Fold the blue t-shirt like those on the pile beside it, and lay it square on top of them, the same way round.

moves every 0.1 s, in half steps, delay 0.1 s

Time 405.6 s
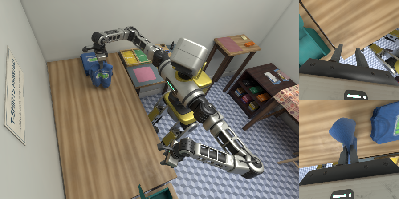C552 R446707472500600500459500591009e491672526 L548717326476597509536500593040e631673308

R483498531
R484498532
R484496532
R484496532
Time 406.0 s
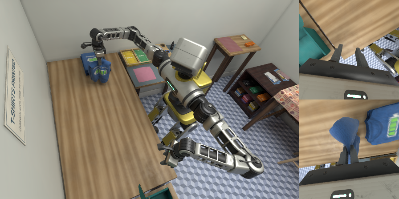C552 R443707479500600500459500591009e493672527 L548717326476597509536500593040e631673308

R484498532
R484498532
R484498532
R484498532
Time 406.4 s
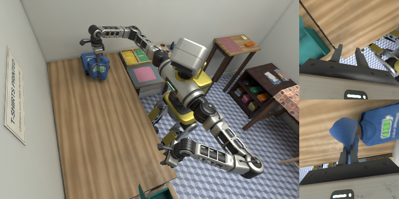C552 R439706486500600500459500591009e494672528 L548717326476597509536500593040e631673308

R484498532
R484498532
R484500532
R484502532
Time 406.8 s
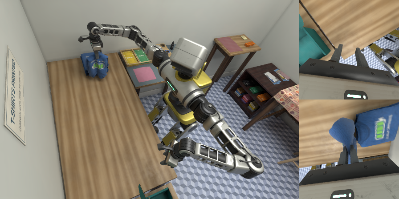C552 R436706493500600500459500591009e495672529 L548717326476597509536500593040e631673308

R484502532
R484502532
R486502533
R486504533
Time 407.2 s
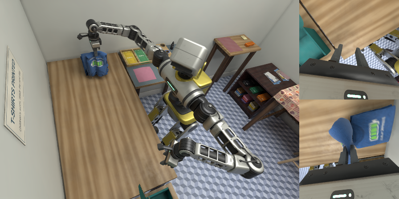C552 R432707500500600500459500591009e495672529 L548717326476597509536500593040e631673308

R484504532
R485506531
R487506532
R487508532
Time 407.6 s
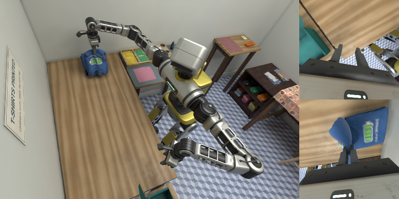C552 R429708507500600500458500591009e495672529 L548717326476597509536500593040e631673308

R488508530
R487508527
R488506525502500501500
R488508525503500502500
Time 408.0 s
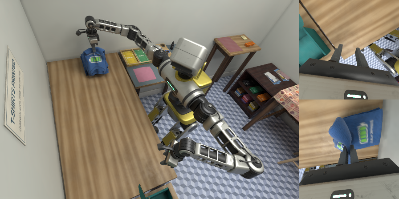C552 R427709513500600500459500591009e495673528 L548717326476597509536500593040e631673308

R489510524
R492510523503498502500
R492512523
R490514522503500502500
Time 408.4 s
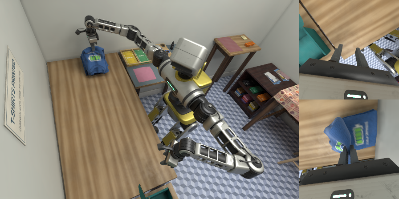C552 R424711519499600502458498591009e494673528 L548717326476597509536500593040e631673308

R490516522504500500500
R491516520504500500500
R491516520503500502500
R491518520503500502500
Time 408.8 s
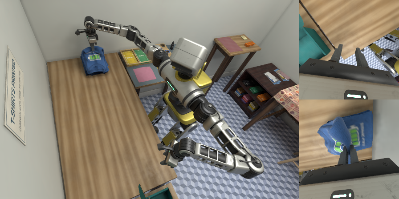C552 R422715524499600504459496591009e493673527 L548717326476597509536500593040e631673308

R492520518503500502500
R491522516505498503500
R493522517
R494522515503500502500
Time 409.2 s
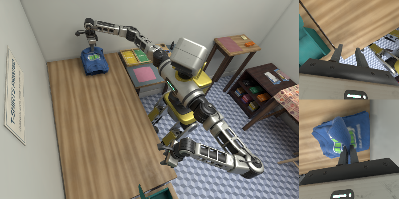C552 R420719527497600506459493591009e493674527 L548717326476597509536500593040e631673308

R497514510
hold
hold
hold
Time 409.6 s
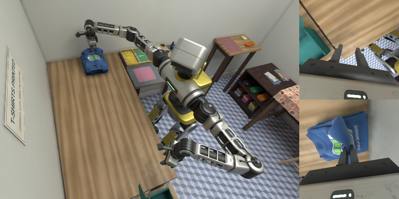C552 R419722530496600508459491591009e493674527 L548717326476597509536500593040e631673308

R494508506502500501500
R492516514
R493518517503500502500
R493516517505500503500
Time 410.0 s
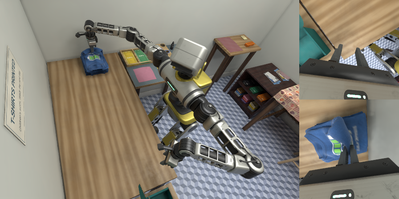C552 R419723531496600509459490591009e493675527 L548717326476597509536500593040e631673308

R494516515
R494516515503498502500
R494516515506498501500
R493516512
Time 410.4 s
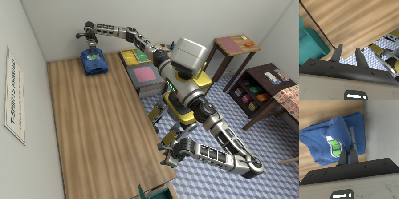C552 R417727535495599511459487590009e492675527 L548717326476597509536500593040e631673308

R494514510503500502500
R497514510503500502500
R497512510503500502500
R496512507503500502500
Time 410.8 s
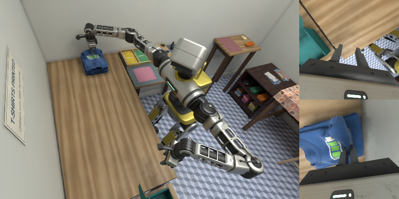C552 R416731537494599514459484590009e491676526 L548717326476597509536500593040e631673308

R496512507
R498512508503500502500
R498510508
R496510507
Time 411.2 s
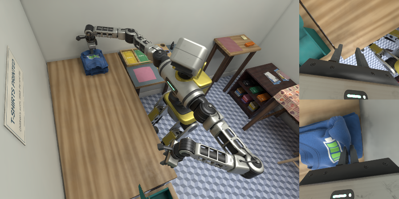C552 R415733538493598516459483590009e491676526 L548717326476597509536500593040e631673308

R496510507502500501500
R497510505503500502500
R497510505
R498508503
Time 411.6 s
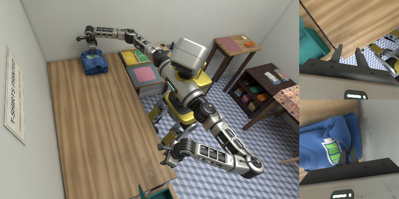C552 R415736540492598517460481589009e491677525 L548717326476597509536500593040e631673308

R496508503502498501500
R498508503503498502500
R499506502
hold
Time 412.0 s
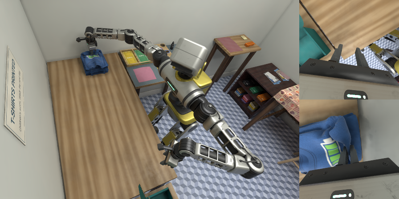C552 R414737541491598519459479589009e491677525 L548717326476597509536500593040e631673308

hold
hold
R498502503
R496504507
R494504506
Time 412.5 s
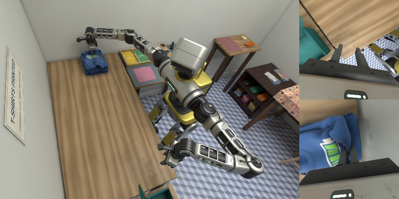C552 R414737541491598519459479589009e491677525 L548717326476597509536500593040e631673308

R494504506501502498514
R496504507503502499500
R497502505505500503497
R498500503
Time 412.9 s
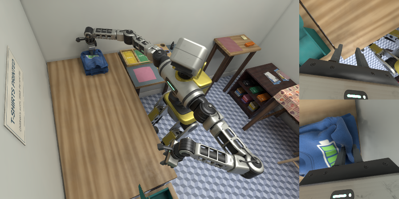C552 R413738542491598520460478589023e489678524 L548717326476597509536500593040e631673308

R498498503505500503505
R497498505505500503505
R500496504505500503500
R500496504505500503504
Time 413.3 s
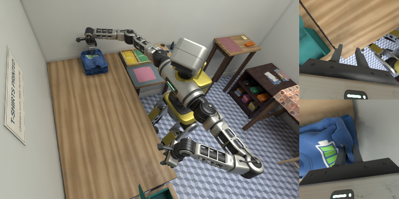C552 R413738543489597523460474588022e490678525 L548717326476597509536500593040e631673308

R497494505508500502506
R496492507510500503500
R496490507509500505500
R497486510509500505500
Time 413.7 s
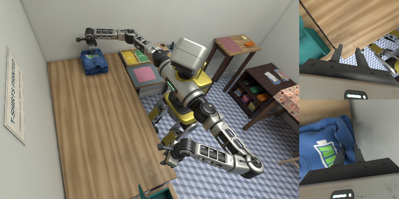C552 R412736544487595529461468586028e491677525 L548717326476597509536500593040e631673308

R494484510511500504503
R494480510510500503500
R496478507509500505500
R498478508507500504500
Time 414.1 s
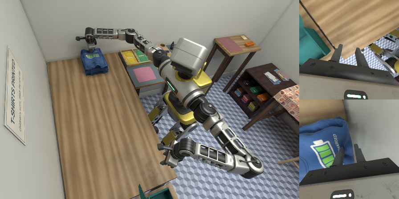C552 R411732546484592536462461584031e492677526 L548717326476597509536500593040e631673308

R499478506505500503500
R500478500502500501500
R502478497
R503478495497500498500
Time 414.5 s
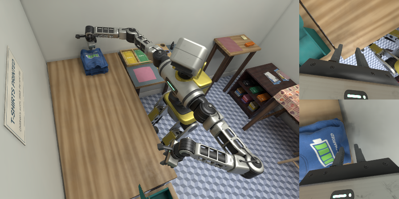C552 R411727547482591538462458583031e493676527 L548717326476597509536500593040e631673308

R502476492495500497500
R502476488493500496500
R506476485493500496500
R508472482493500496500
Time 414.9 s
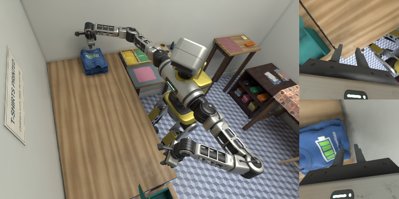C552 R412722545484593535462462584031e492675527 L548717326476597509536500593040e631673308

R509472484495500497500
R506482490497500498500
hold
hold
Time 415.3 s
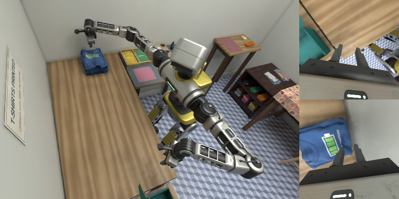C552 R413717542486594531461466585031e493674527 L548717326476597509536500593040e631673308

hold
R506498490502500501505
R514496478503500502503
R522496473503500502500
R524496470503500502500
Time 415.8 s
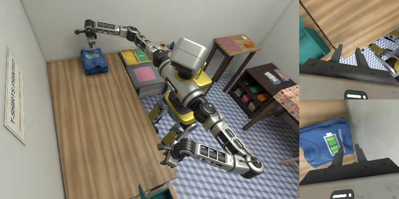C552 R415717540485593533461464585036e494674528 L548717326476597509536500593040e631673308

R524494465505500503500
R526494462506500501500
R528494458506500501500
R530494455505500503504
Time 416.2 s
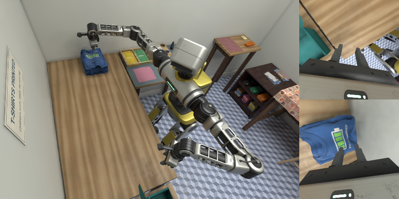C552 R420716533483592536462460583034e498673531 L548717326476597509536500593040e631673308

R532494451507500504500
R533496449508500502500
R534498448508500502500
R536500447507500504503
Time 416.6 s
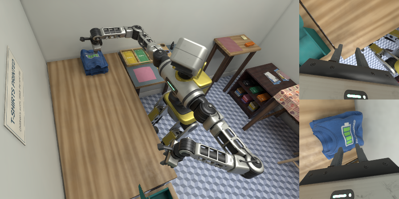C552 R427715522481589541463454581038e501673533 L548717326476597509536500593040e631673308

R536500447507500504500
R536502447508502502500
R535504446508502502500
R536504447508500502503
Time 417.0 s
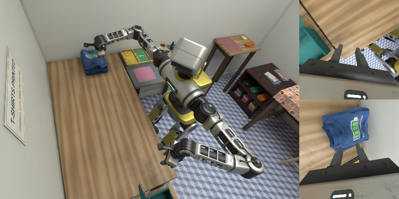C552 R435715511478586547465449578041e501673533 L548717326476597509536500593040e631673308

R536504447508500502500
R536506447508500502500
R533508452508500502500
R530510457506500501500e477500483 Le500502500
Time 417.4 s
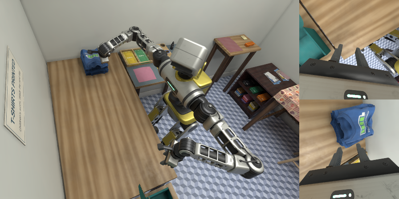C552 R443715499476582552466443575044e497674530 L548717326476597509536500593040e631673308

R529510461505500503503e477488483 Le500504500
R525508463505500503500e477480480 Le500504500
R524508465504500500500e475478479 Le500504500
R522510464504500500500e475478475
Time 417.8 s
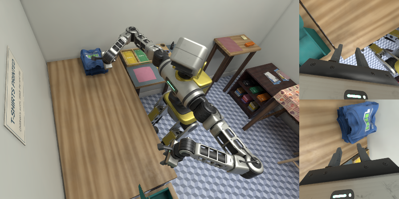C552 R449717490474579556467439572047e492673526 L548717326476597509536500593040e631674308

R525512463505500503500e485488482 Le502494501
R524512465505500503500e470478467 Le502494501
R523512467506502501503e469472465
R521508470506502501500e474478465 Le500498500
